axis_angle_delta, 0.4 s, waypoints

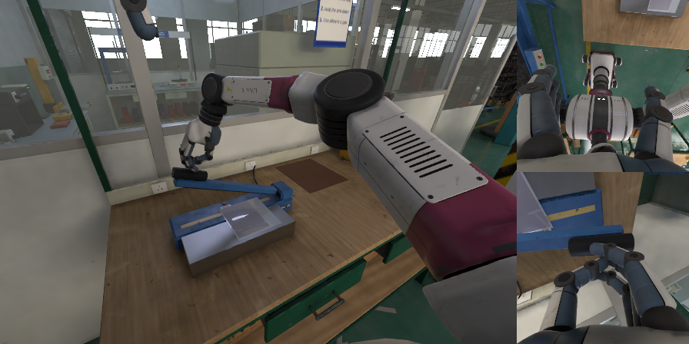R 737 -149 276, 26 37 -89, 0 92 39, 0, tips 0 0 138, 23 -8 140, 0 9 147, -23 -8 140. L 389 9 586, 0 0 -100, 0 -100 0, 126, tips 0 76 145, 23 -74 147, 0 -74 147, -23 -74 147. Camera 138 -44 557, 77 -43 -48, -48 -87 0

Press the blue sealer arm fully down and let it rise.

right position: -0.1 -2.4 3.4; rotation: 1.00 -0.02 0.05 6.9; thumb: 0.0 -0.9 0.4; index: 0.0 1.1 0.6; middle: 0.0 -0.2 0.0; ring: 0.0 1.1 0.7
left position: 0.0 0.0 0.0
